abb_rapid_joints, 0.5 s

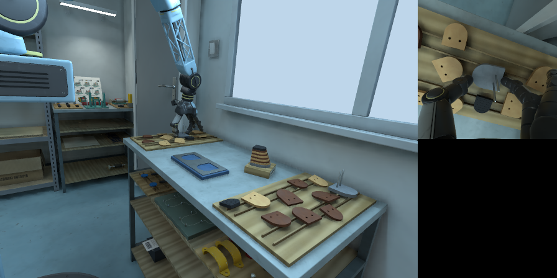R joints -29 56 -3 93 22 31 -8, 689 366 36, -3 15 -99, 96 28 1, 60, tips 0 -43 176, 30 121 159, 0 40 178, -30 122 159. Torso joints 553. Base. Camera 134 -631 307, 57 78 -25, 81 -58 7
MoveAbsJ [-29.1,55.6,-3.2,92.7,22.3,31.1,-8.3], vmax, fine, tool0;
g_MoveTo 59.7;
Set_thumb [0.0,-43.0,175.9];
Set_index [30.3,121.5,159.5];
Set_middle [0.0,39.9,178.1];
Set_ring [-30.3,122.1,159.3];
Set_torso [552.8];
Set_base [0.0,0.0,0.0];

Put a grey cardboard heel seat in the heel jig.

MoveAbsJ [-29.2,54.8,-3.3,92.9,22.2,31.7,-8.1], vmax, fine, tool0;
g_MoveTo 30.9;
Set_thumb [0.0,-24.0,172.6];
Set_index [30.3,106.5,170.0];
Set_middle [0.0,14.2,172.2];
Set_ring [-30.3,107.0,169.9];
